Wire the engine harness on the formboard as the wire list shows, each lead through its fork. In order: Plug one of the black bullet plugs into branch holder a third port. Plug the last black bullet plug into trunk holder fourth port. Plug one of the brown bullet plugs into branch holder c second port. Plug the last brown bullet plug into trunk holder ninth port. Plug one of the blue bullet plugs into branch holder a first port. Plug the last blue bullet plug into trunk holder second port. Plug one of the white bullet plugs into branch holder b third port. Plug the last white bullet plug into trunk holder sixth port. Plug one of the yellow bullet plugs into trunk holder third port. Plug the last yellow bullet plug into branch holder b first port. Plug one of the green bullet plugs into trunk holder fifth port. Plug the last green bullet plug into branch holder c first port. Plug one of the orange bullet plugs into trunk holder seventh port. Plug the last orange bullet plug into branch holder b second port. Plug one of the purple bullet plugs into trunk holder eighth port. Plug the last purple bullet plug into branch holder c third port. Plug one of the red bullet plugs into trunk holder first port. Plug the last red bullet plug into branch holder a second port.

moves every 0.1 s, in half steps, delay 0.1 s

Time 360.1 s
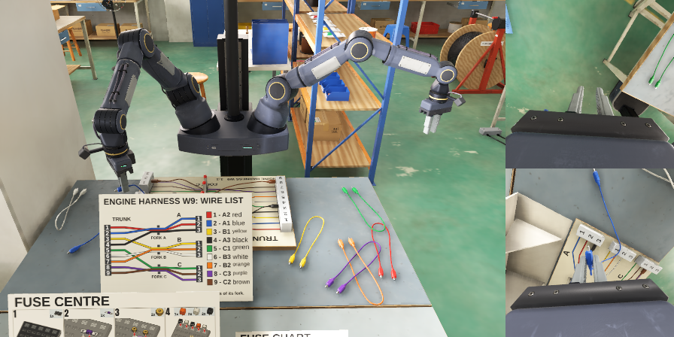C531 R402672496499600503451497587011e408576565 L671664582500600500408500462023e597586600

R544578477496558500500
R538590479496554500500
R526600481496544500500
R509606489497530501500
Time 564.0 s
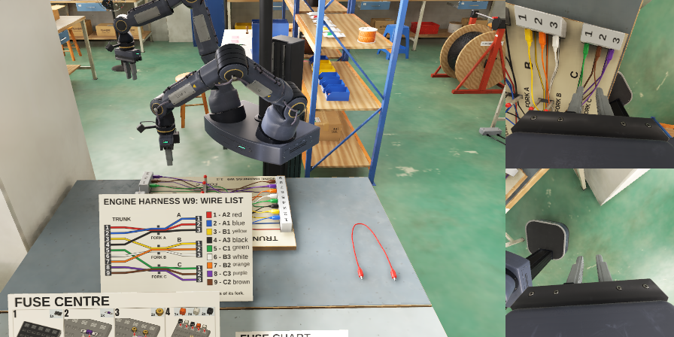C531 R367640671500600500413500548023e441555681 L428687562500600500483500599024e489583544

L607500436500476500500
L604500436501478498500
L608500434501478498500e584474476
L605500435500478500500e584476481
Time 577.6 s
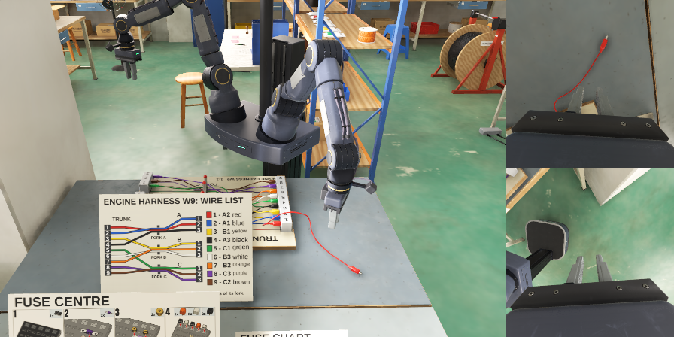C531 R367639671500600500413500548023e441556681 L567687471500600500450500413024e557581530

L596510441500530500500
L577520453498526499500
L548530471498516499500
L523530486497508501500
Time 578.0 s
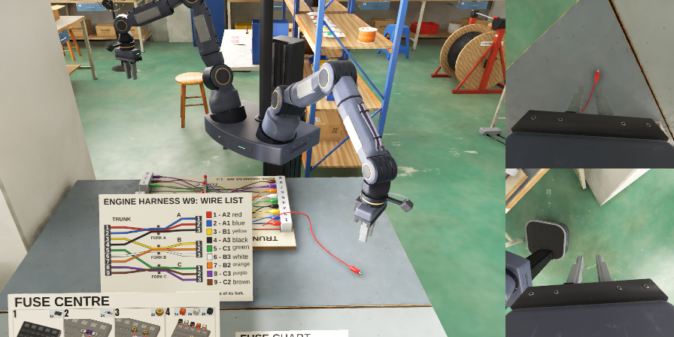C531 R367639671500600500413500548023e441556681 L584690460500600501435500424024e564592525

hold
L502502501
hold
L501498503
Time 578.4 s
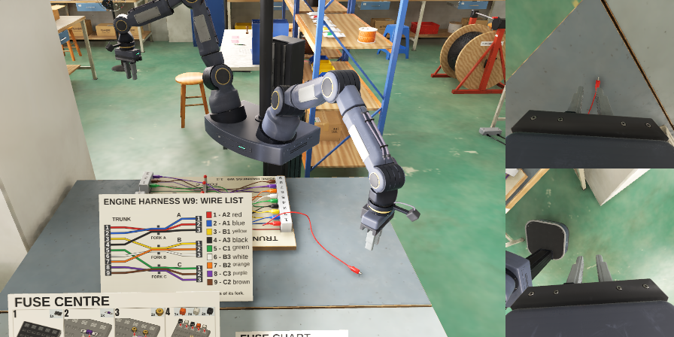C531 R367639671500600500413500548023e441556681 L586694458500600500432500427024e566596523

hold
hold
L502498504
hold
L503498502
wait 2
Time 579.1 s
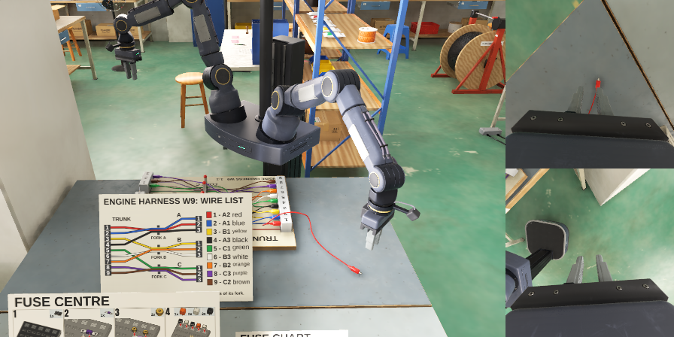C531 R367639671500600500413500548023e441556681 L587694458500600500432500427024e566596523

hold
B504496499
B512490496
B517486494
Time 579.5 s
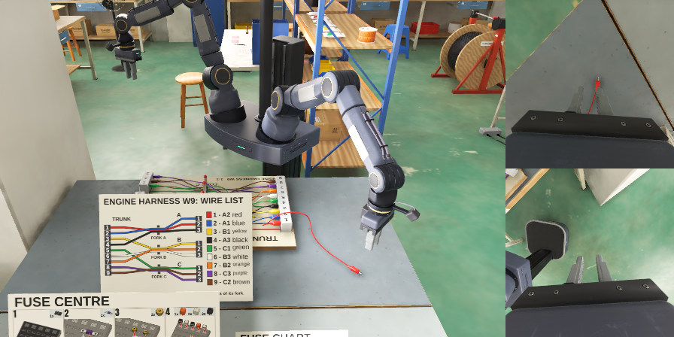C531 R366639671499600500413500549023e438556681 L584694458499600500432499427024e563596522

B514488495
hold
hold
hold
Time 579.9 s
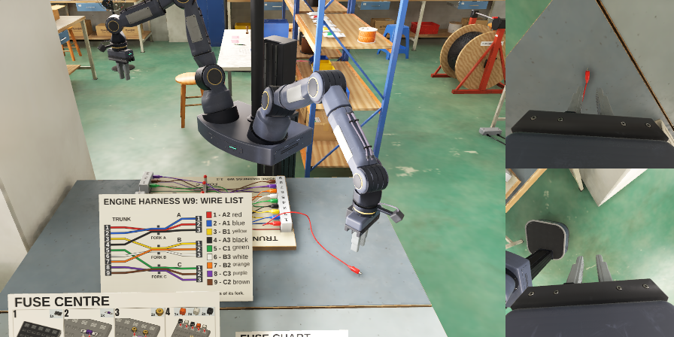C531 R360639672500600500413500550023e434556681 L577694457500600500431500427024e557596522

hold
hold
hold
hold
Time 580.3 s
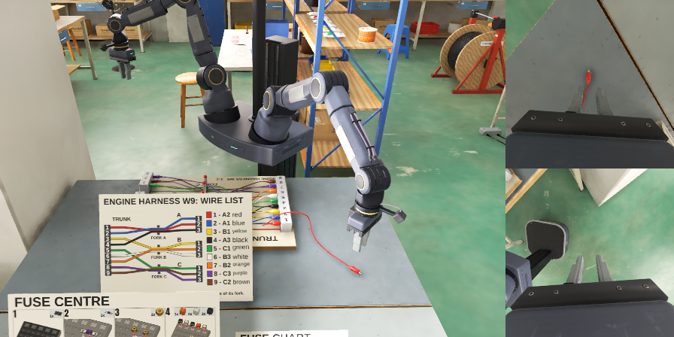C531 R360639672500600500413500550023e434556681 L577694456500600500431500427024e557596522

hold
hold
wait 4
L500526504
L498556508500498500500
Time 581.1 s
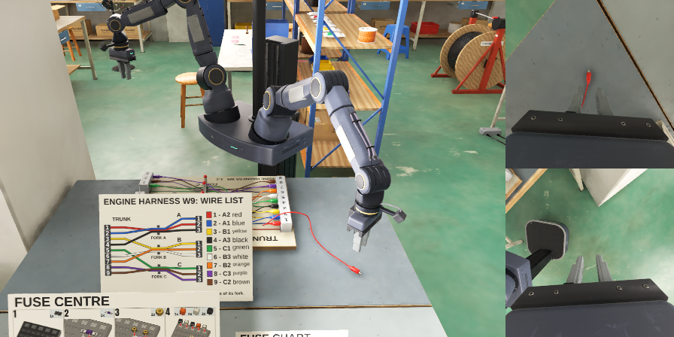C531 R360639672500600500413500550023e434556681 L577694456500600500431499427024e557597521

L499574509
L499574506
L500564504
L500554504
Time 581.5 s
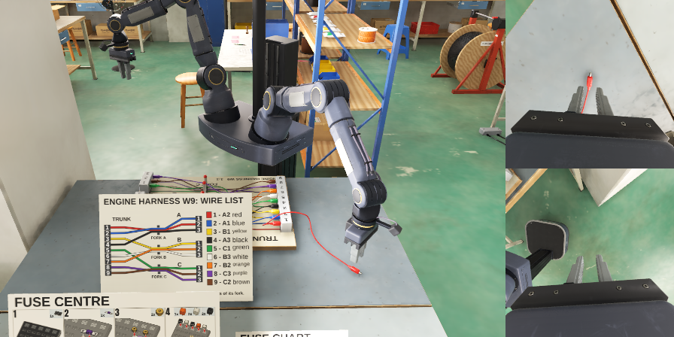C531 R360639672500600500413500550023e434556681 L577710458500600500432500427024e558606518

L502542504
L502536504
L501520503
hold
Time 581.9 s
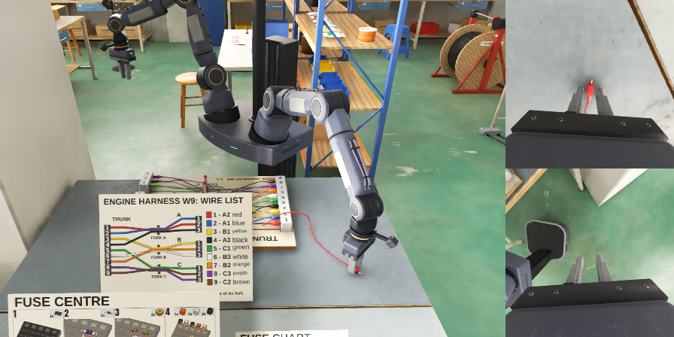C531 R360639672500600500413500550023e434556681 L577719458500600500432500427024e558611516

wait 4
L499498502
hold
hold
hold
L501498503500498500477
hold
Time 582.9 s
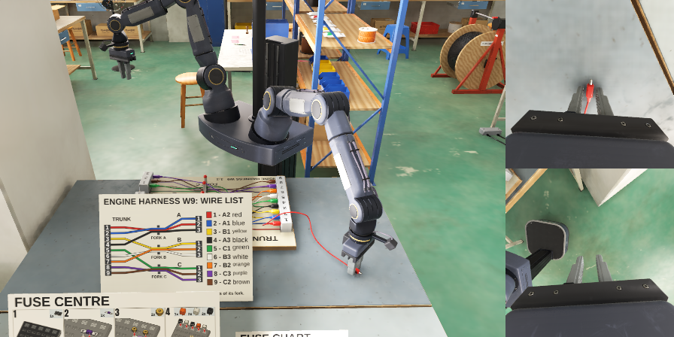C531 R360639672500600500413500550023e434556681 L577719458500600500432500427024e558611516

hold
hold
hold
hold
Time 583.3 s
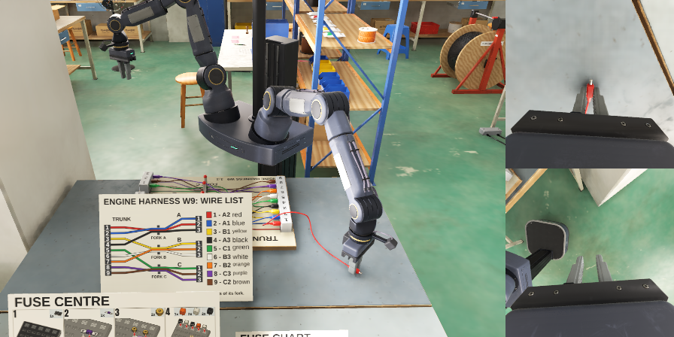C531 R360639672500600500413500550023e434556681 L577719458500600500432500426012e558611516

L499484502
L499462502
L498430503500504500500
L496402507500508500500
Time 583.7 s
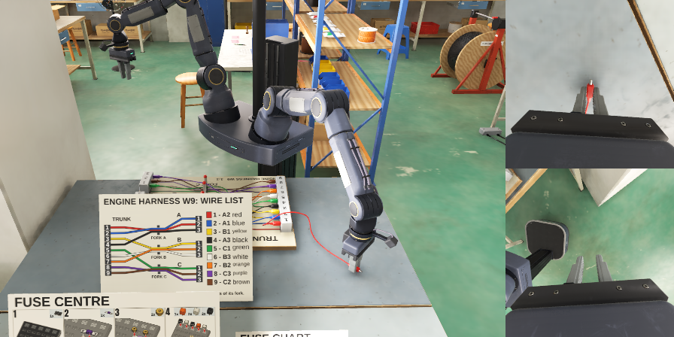C531 R360639672500600500413500550023e434556681 L577714458500600500432500426012e557605518

L492380509500514500500
L486374512500520500500
L479374515500530500500
L473374518502538501500
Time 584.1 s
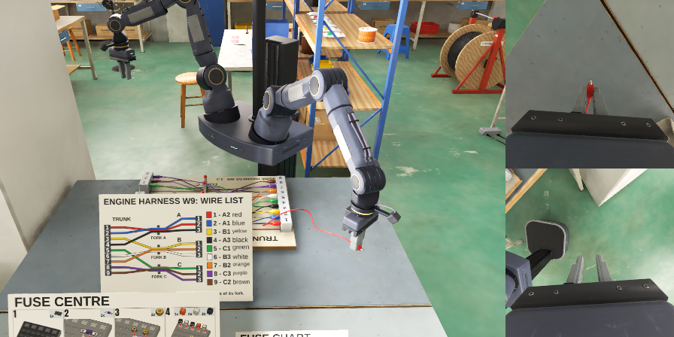C531 R360639672500600500413500550023e434556681 L574689459500600499424500435012e555588526

L472380523503542499500
L469384524501544498500
L467384524500544500500
L466380526502546501500
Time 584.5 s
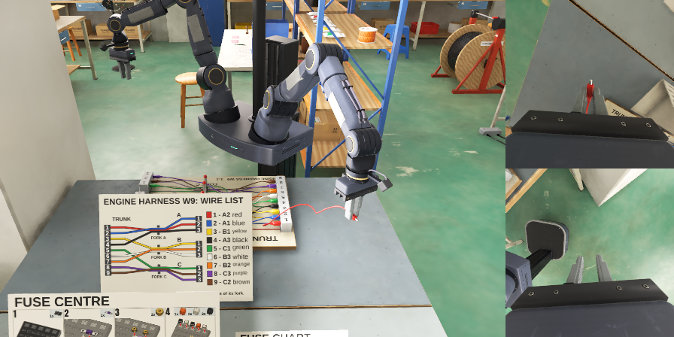C531 R360639672500600500413500550023e434556681 L568664464501600500408500462012e552575537

L458390531502546501500
L443398533500548500500
L426420537500548500500
L409442539502548501500
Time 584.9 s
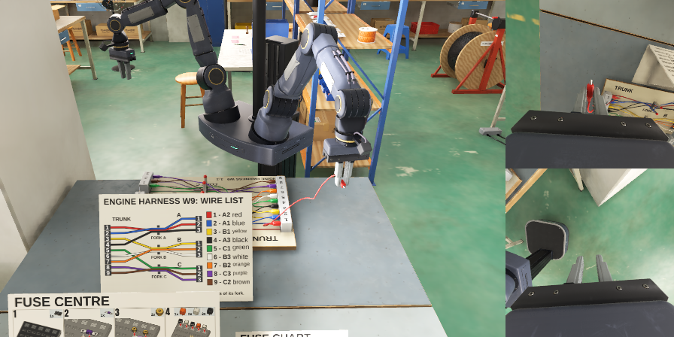C531 R360639672500600500413500550023e434556681 L557642470500600499400500495012e549565548

L395458542502548501500
L388472542500546500500
L387480544500546500500
L388484542502544501500
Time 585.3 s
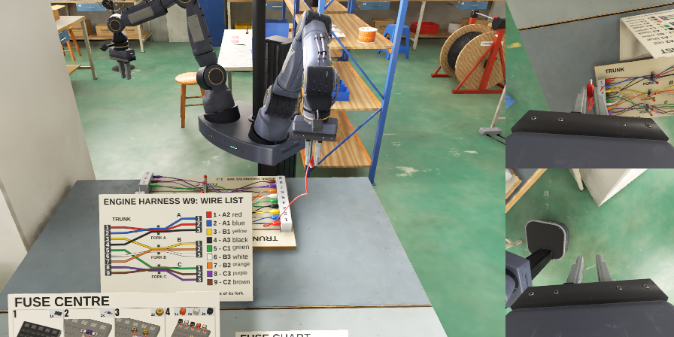C531 R360639672500600500413500550023e434556681 L535634478501600499404501529012e547561555

L385484543502544501500
L385484540500544500500
L386484541500546500500e492502493
L390488543502544501500
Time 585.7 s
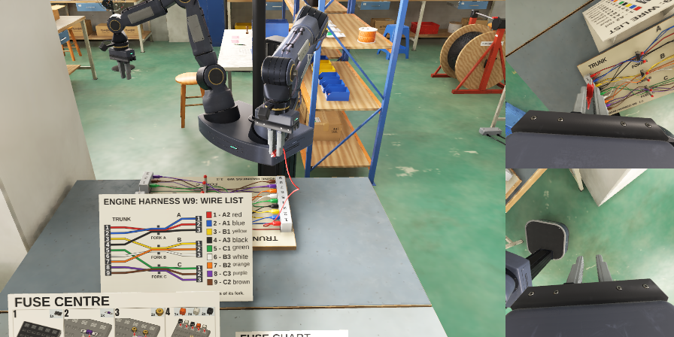C531 R360639672500600500413500550023e434556681 L510631487501600500419501559012e544560556

L391488544502544501500
L384486545499546502500
L385486543499544502500
L384486542500544500500
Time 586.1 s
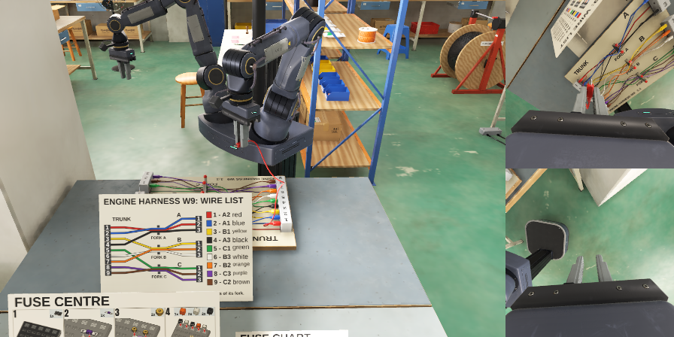C531 R360639672500600500413500550023e434556681 L486628496500600500443501582012e539561551

L387490539500544500500
L388498535502542501500
L385508531502542501500
L383516523499540502500
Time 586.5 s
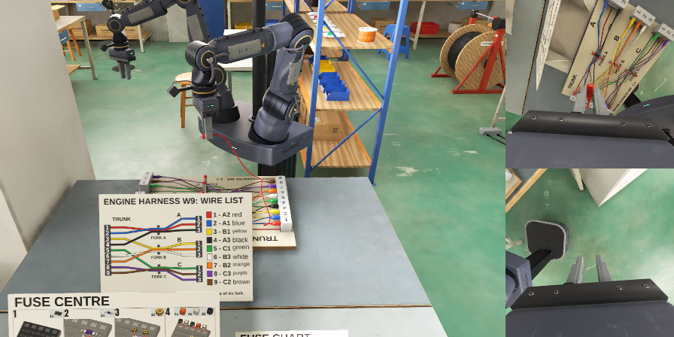C531 R360639672500600500413500550023e434556681 L462627503501600500471500596012e527566542

L381528519499538502500
L382538513499534502500
L384550510499530502500
L390562508499524502500e402562473
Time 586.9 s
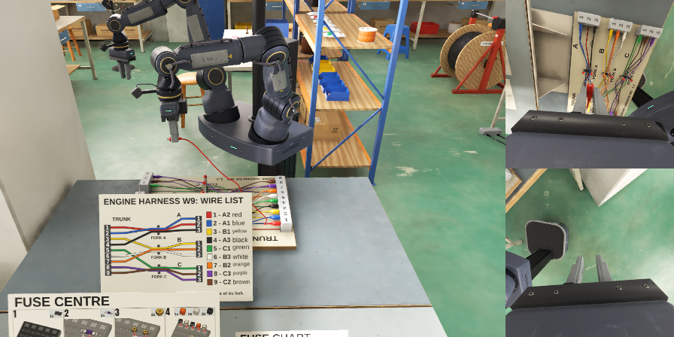C531 R360640672500600500413500550023e434556681 L437634506501600500497500600012e506575535

L400572507499514502500
L410580506
L417586506
L430588504499500502500
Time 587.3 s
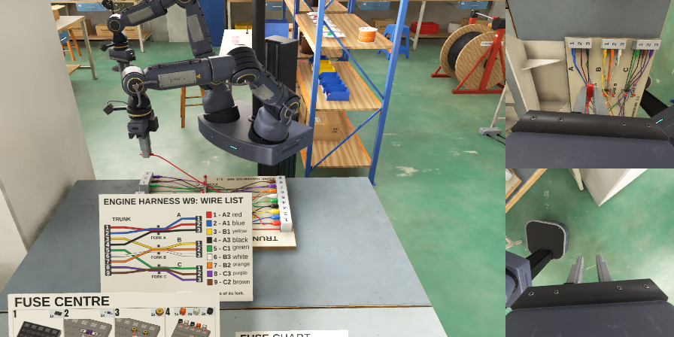C531 R360640672500600500413500550023e434556681 L415650508501600500506500600012e487589533

L440590503
L450594502
L457590505
L466586505
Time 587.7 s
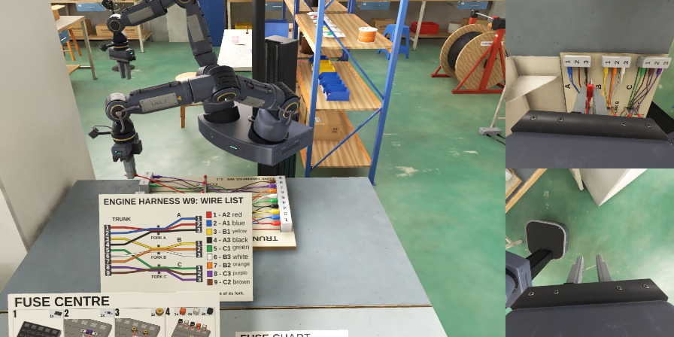C531 R360640672500600500413500550023e434556681 L402670509501600500507500600012e475603534

L475584503
L480580502
L487572502
L492566502
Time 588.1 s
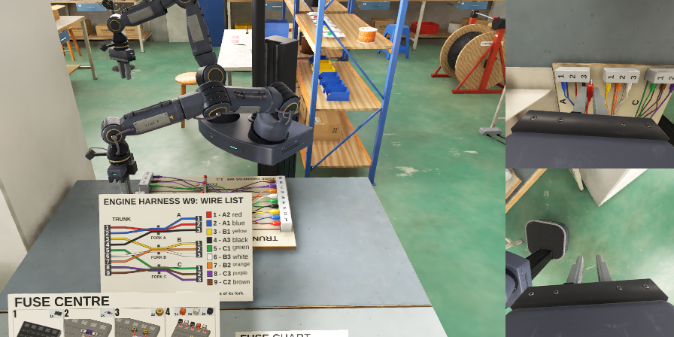C531 R360640672500600500413500550023e434556681 L397688510500600500506500600012e469614535

L497558498
L500556496
L514542488500498500500e506530487
L537518473500494500500
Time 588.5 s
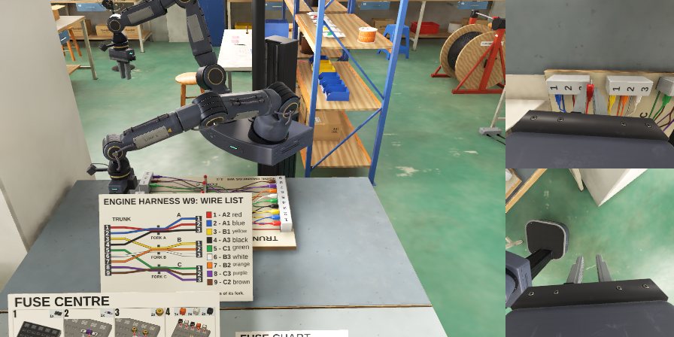C531 R360640672500600500413500550023e434555681 L396699509500600500507500600012e467620535

L556502461502492501500
L562496460502492501500
L556506466500494500500
L542516474500496500500
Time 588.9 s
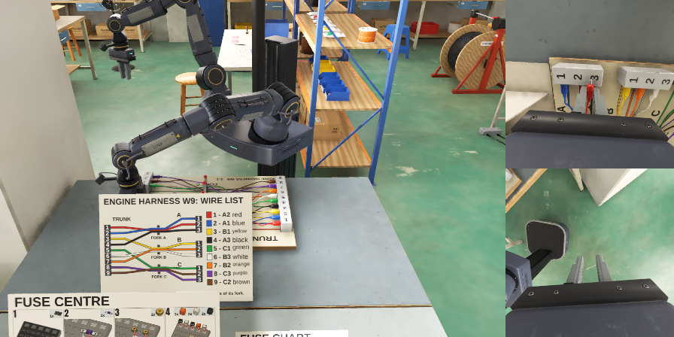C531 R360640672500600500413500550023e434556681 L406702501500600500501500600012e477617526

L526526483
L512532491
L504528498
L502514501
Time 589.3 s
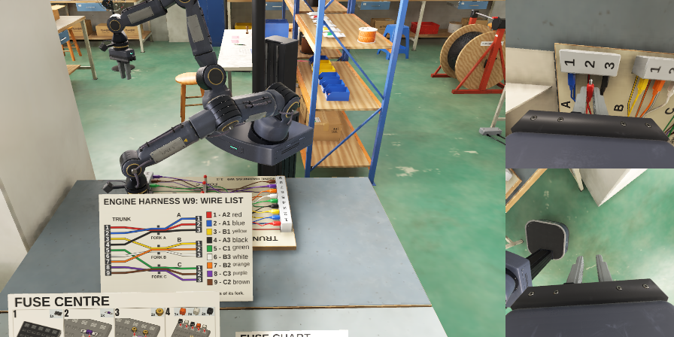C531 R360640672500600500413500550023e434556681 L411708498500600501500499600012e478620525

hold
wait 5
L503498499
hold
hold
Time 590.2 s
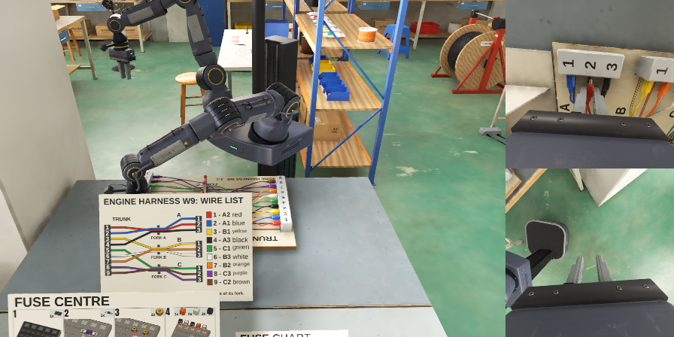C531 R360640672500600500413500550023e434556681 L411709498500600500500500600012e478620525

hold
L497498498500498500500
L489500496
L485500498
L484500500
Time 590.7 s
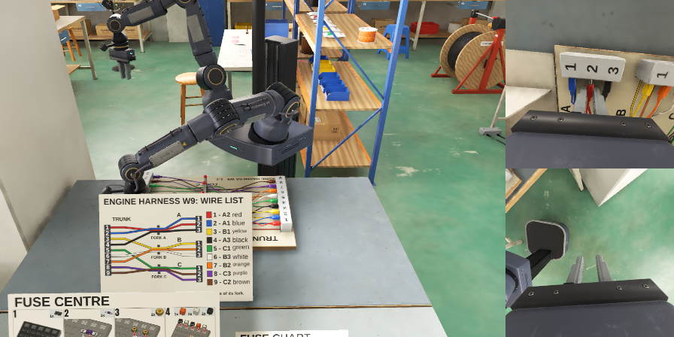C531 R360640672500600500413500550023e434556681 L408709497500600501499499600012e476622526

L484498500
L483498501
L479500499
L477500500
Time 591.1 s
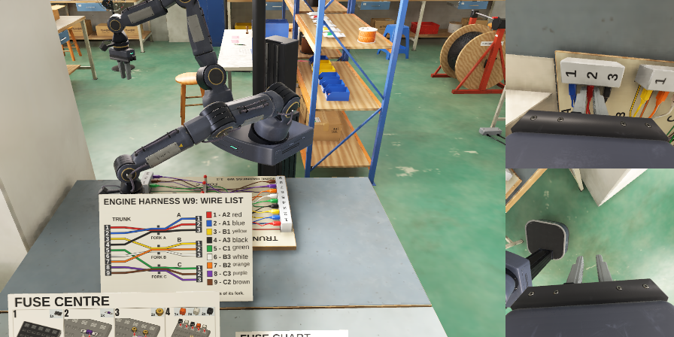C531 R360639672500600500413500550023e434556681 L406709497501600501499499600012e472626528

hold
hold
L490500501
L497500501
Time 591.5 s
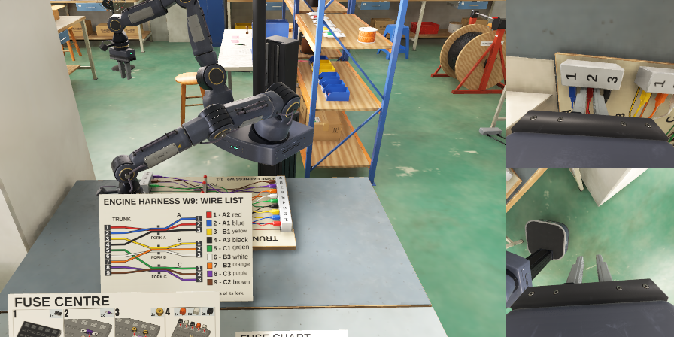C531 R360639672500600500413500550023e434556681 L406709497502600501499499600012e472627529

L500500500
L502500501
hold
hold
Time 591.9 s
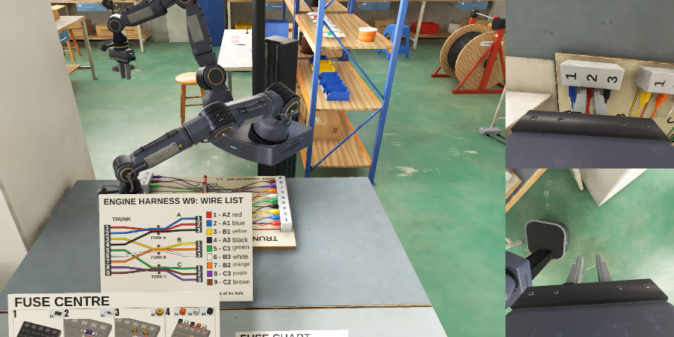C531 R360640672500600500413500550023e434556681 L406709497501600500499500600012e473625528

L499500502499500502500
hold
hold
L502498501500500500500
hold
